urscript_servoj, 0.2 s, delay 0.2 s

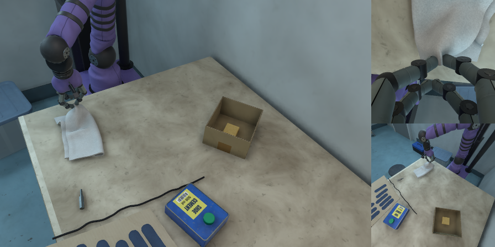R joints -23 12 -69 110 6 80 39, 303 -208 87, -24 12 -96, 3 -99 -13, 2, tips 18 -1 144, 18 18 148, -18 4 148, -18 -7 148. Torso joints 260. Camera 1158 -376 801, -55 44 -71, 56 83 8
servoj([-0.3992, 0.2021, -1.2021, 1.9210, 0.0990, 1.4017, 0.6794])
rq_move(250)
set_thumb([0.018, -0.001, 0.144])
set_index([0.018, 0.018, 0.148])
set_middle([-0.018, 0.004, 0.148])
set_ring([-0.018, -0.007, 0.148])
set_torso([0.260])

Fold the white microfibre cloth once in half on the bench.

servoj([-0.4207, 0.1387, -1.2350, 1.9683, 0.0405, 1.3623, 0.7114])
rq_move(255)
set_thumb([0.018, 0.001, 0.143])
set_index([0.018, 0.012, 0.146])
set_middle([-0.018, -0.013, 0.140])
set_ring([-0.018, 0.009, 0.140])
